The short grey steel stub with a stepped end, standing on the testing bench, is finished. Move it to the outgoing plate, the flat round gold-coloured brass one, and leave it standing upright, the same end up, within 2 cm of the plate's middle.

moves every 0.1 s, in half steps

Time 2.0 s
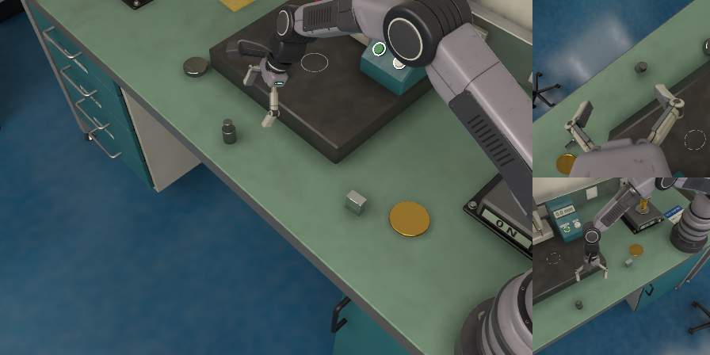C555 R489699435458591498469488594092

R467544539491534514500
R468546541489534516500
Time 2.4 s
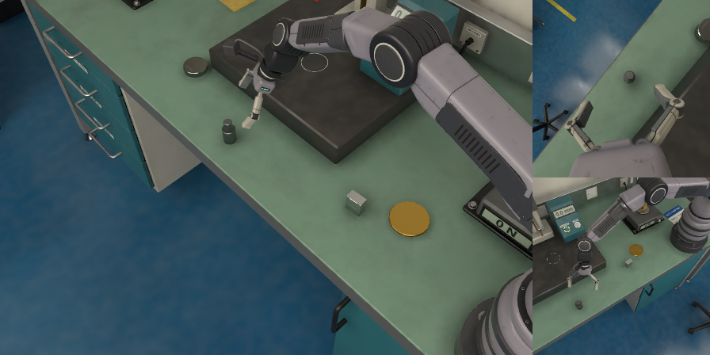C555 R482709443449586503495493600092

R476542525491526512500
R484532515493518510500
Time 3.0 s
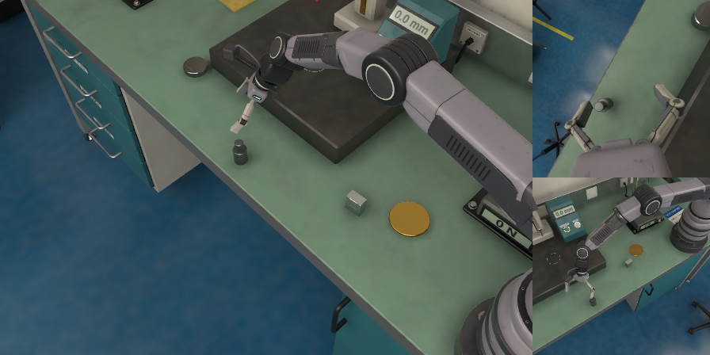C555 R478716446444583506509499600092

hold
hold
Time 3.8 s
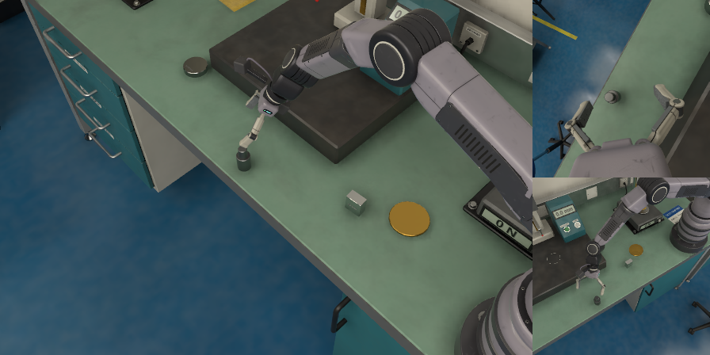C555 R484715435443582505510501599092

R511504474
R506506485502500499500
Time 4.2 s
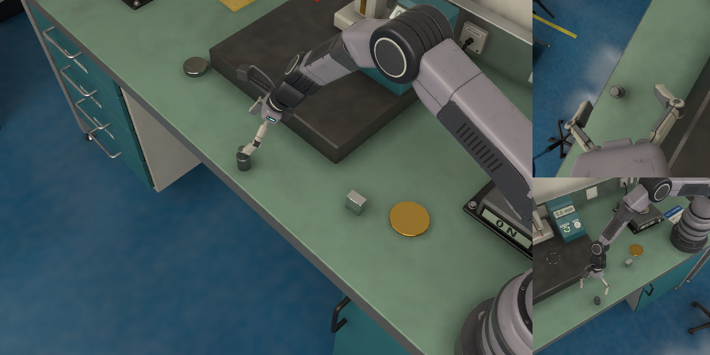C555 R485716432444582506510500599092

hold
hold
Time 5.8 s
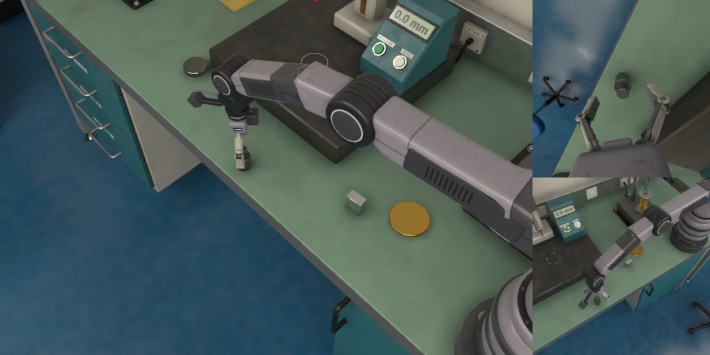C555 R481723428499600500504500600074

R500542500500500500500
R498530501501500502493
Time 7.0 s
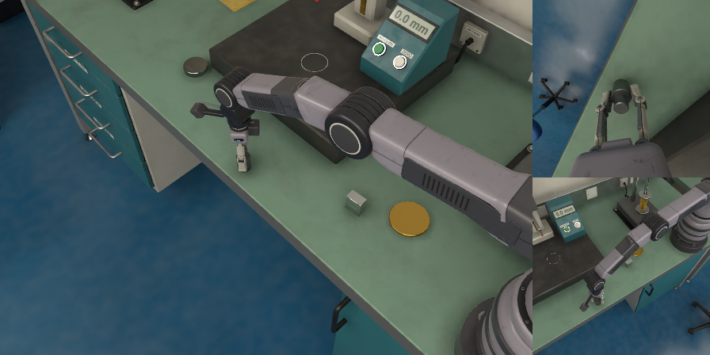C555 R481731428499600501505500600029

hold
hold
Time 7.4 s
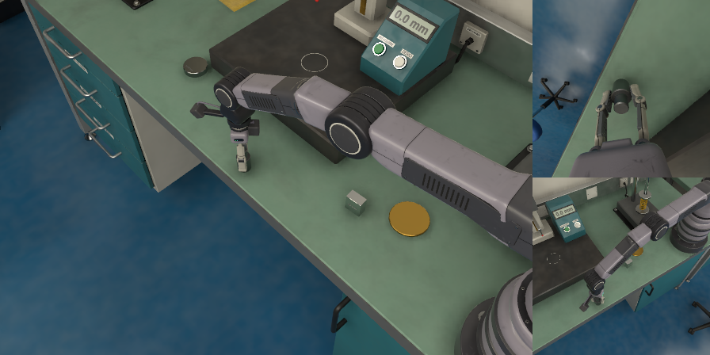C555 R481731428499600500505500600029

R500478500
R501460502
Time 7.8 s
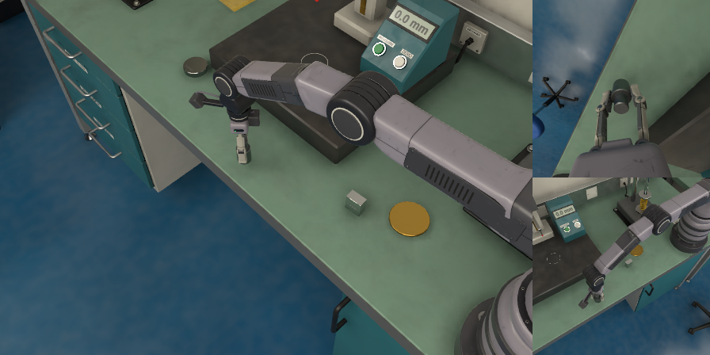C555 R482722428499600500505500600029

R505466496
R503482498
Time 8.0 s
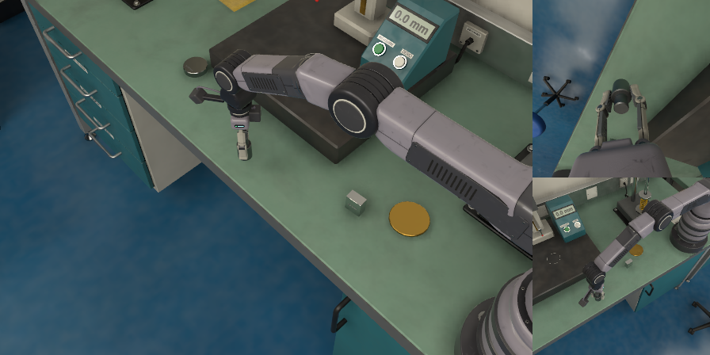C555 R482719428499600501505500600029

R502492499
hold
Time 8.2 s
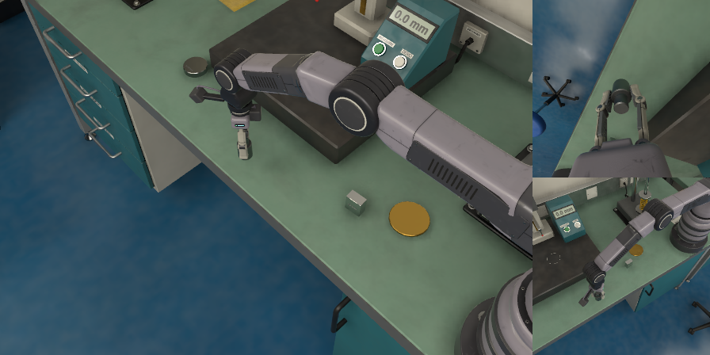C555 R483719428499600500505500600029

hold
R520484493
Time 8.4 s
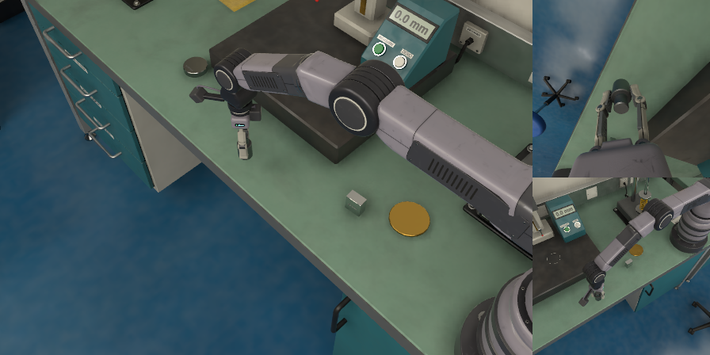C555 R483719427499600500505500600029

R541472482
R567470473
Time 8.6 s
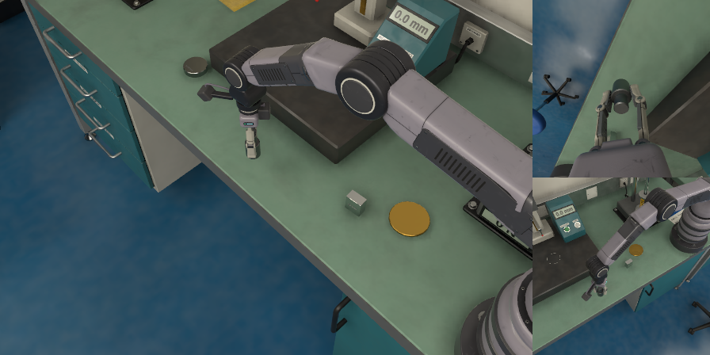C555 R488716425499600501505499600029

R585480464
R595486460
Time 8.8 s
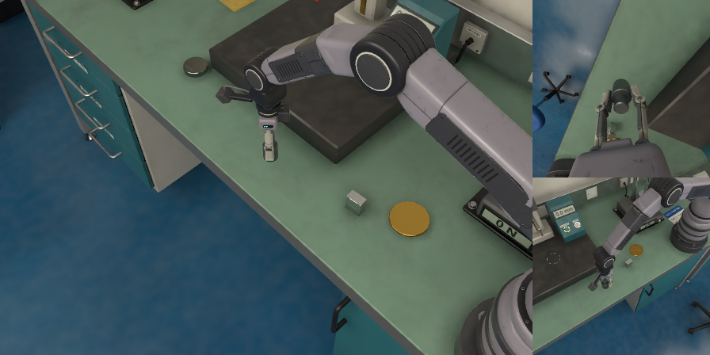C555 R498714421498600501505499600029

R598492457
R601496458
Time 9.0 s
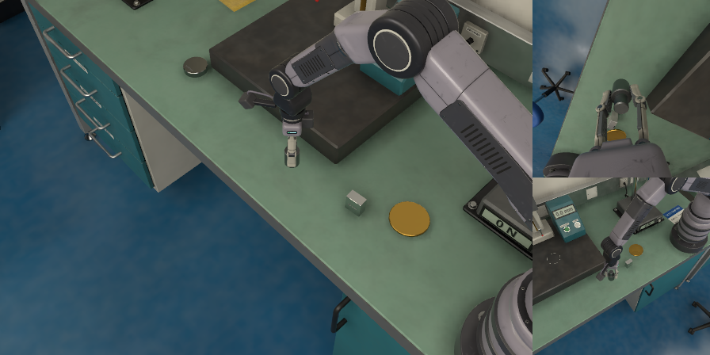C555 R509714417498600501505499600029

R601496458
R601496458
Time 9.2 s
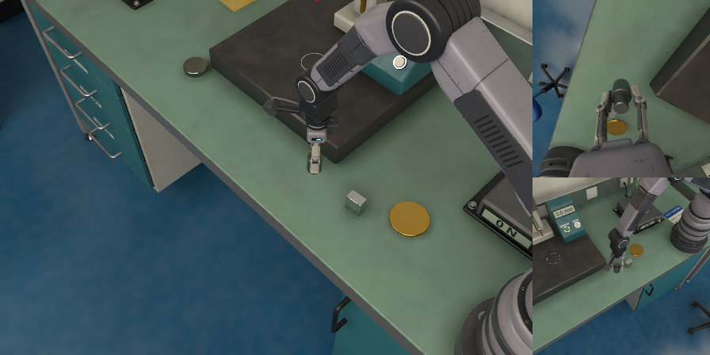C555 R520713412498600501505499600029

R598498457
R598502457
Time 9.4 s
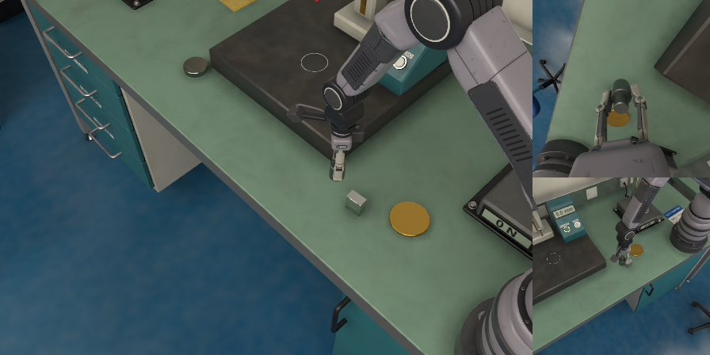C555 R530713407498600501505499600029

R599506459
R599510459
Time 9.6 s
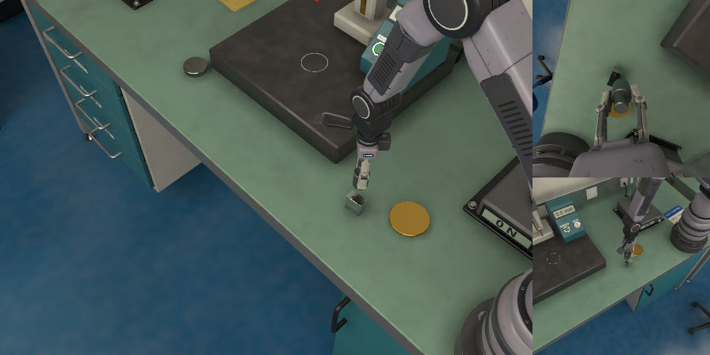C555 R538714404499600501505499600029

R596514459
R592524459
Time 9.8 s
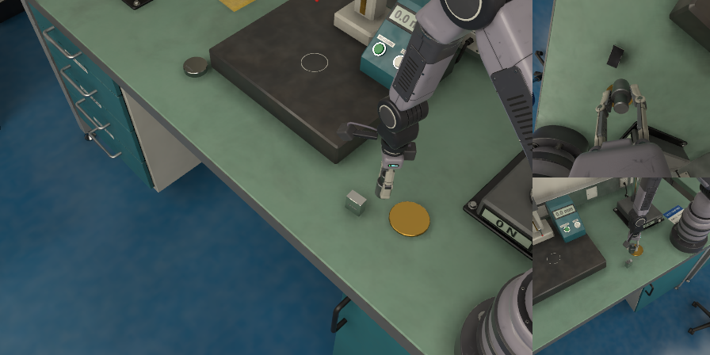C555 R551716399499600501505499600029

R585536460
R561544472
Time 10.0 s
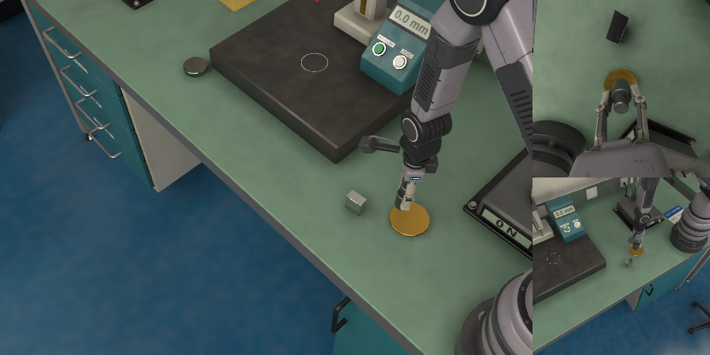C555 R560721394499600501505499600029

R535546484
R517540493
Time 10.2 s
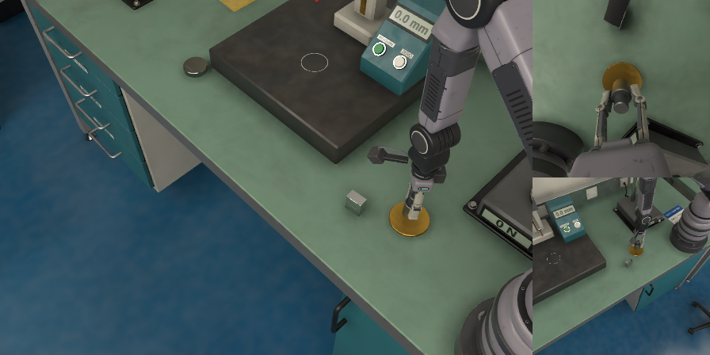C555 R563726393499600500505500600029

R506528495
R502516499
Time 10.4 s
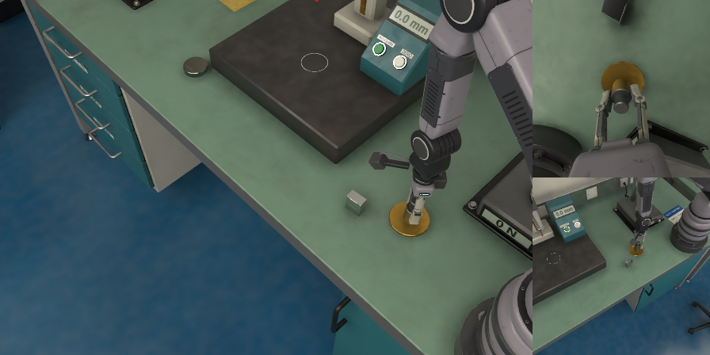C555 R563729393499600500505500600029

R500510500
hold
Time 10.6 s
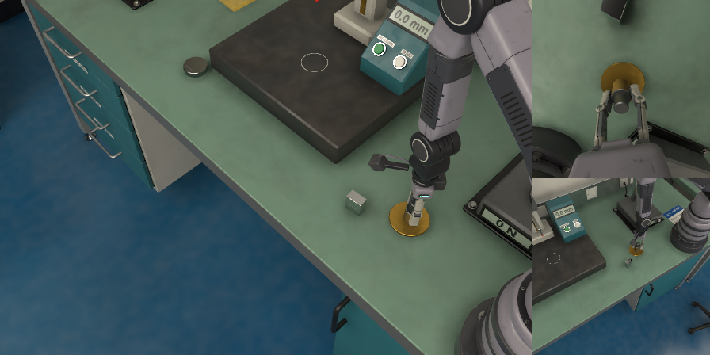C555 R563729393499600500505500600029

hold
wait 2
R500502500500500500529
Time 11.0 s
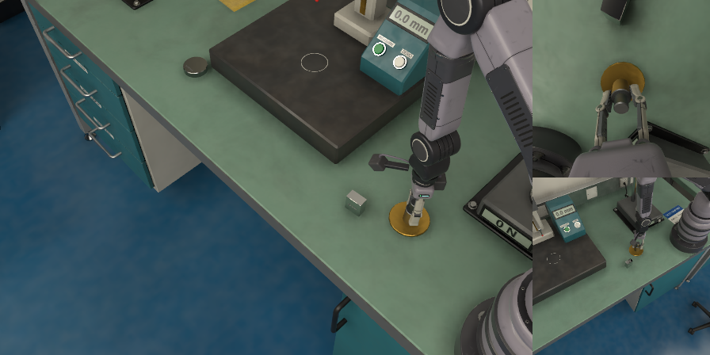C555 R563729393499600500505500600029

hold
hold
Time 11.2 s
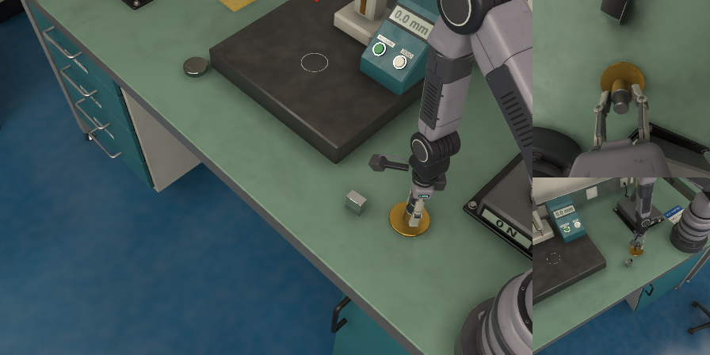C555 R563730393499600501505500600036

hold
hold
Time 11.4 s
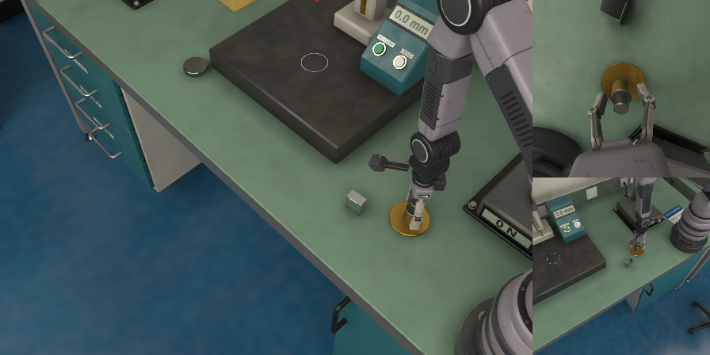C555 R563730393499600501505500600053

hold
hold
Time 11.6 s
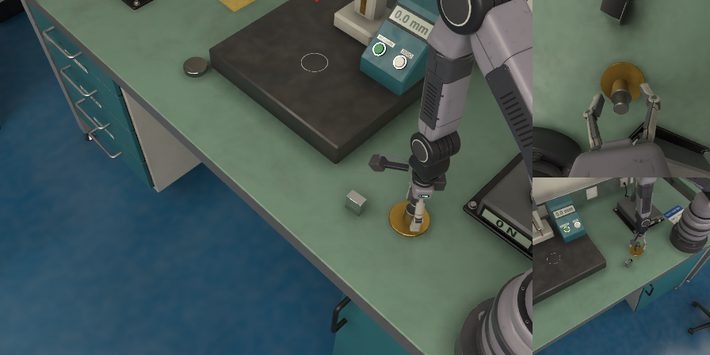C555 R563730393499600500505500600058

hold
R500488500
R499466498
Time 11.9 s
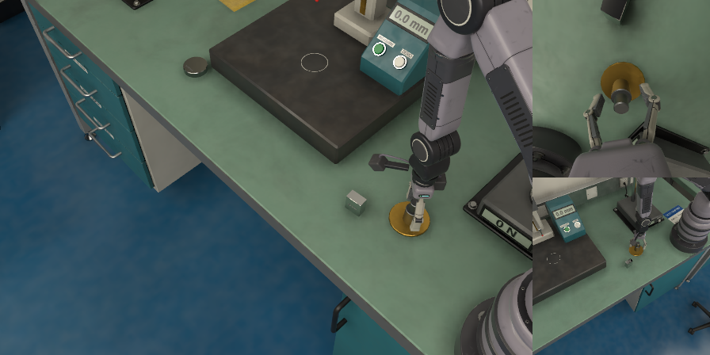C555 R563729393499600500505500600058

R499438498500500500523
R498412501
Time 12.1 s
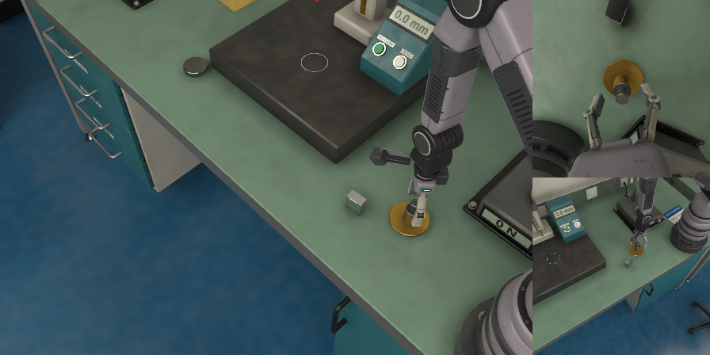C555 R563722393499600501505499600059

R500408500499498498533
R500424500
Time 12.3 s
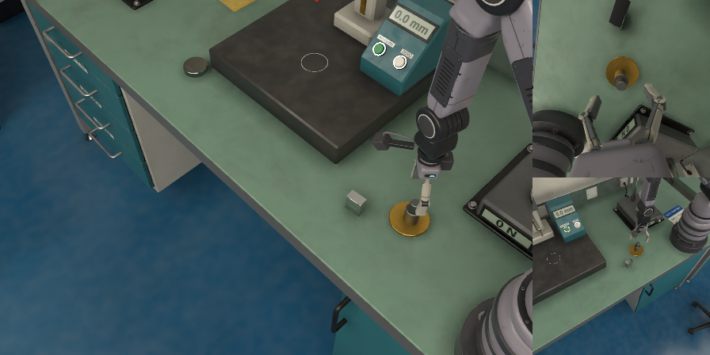C555 R563712393499600501504500600072

R500452500500500500500
R500478500
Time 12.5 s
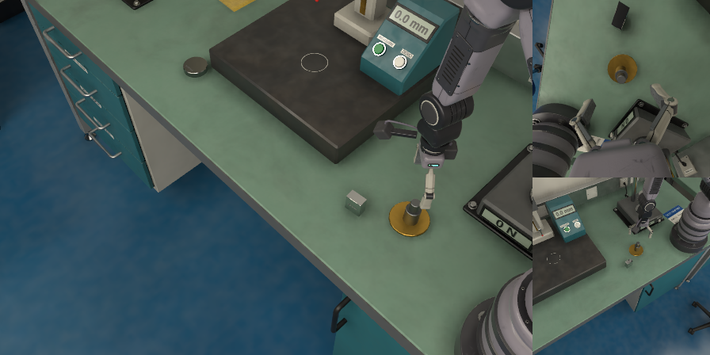C555 R563706393499600501504499600089

hold
hold
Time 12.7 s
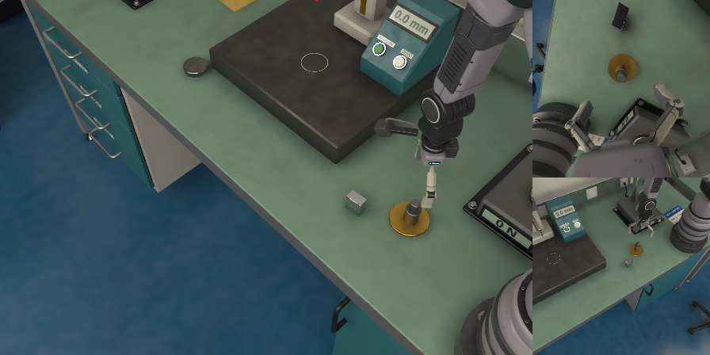C555 R563706393499600501504500600092

hold
hold
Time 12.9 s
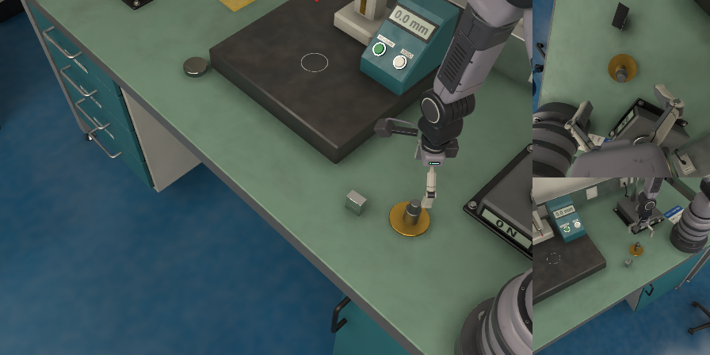C555 R563706393499600500504500600092

hold
hold
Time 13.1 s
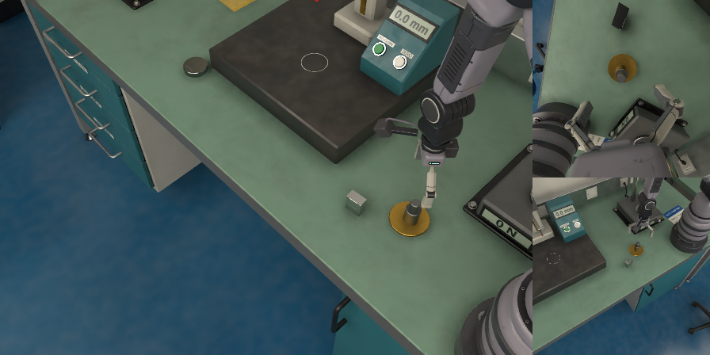C555 R563706393499600500504500600092

hold
hold
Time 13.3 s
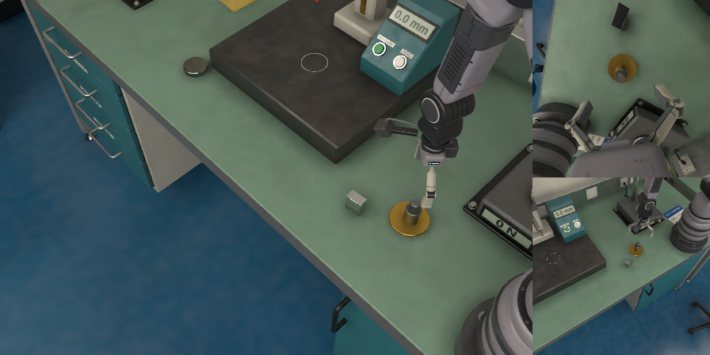C555 R563706393499600500504500600092

done
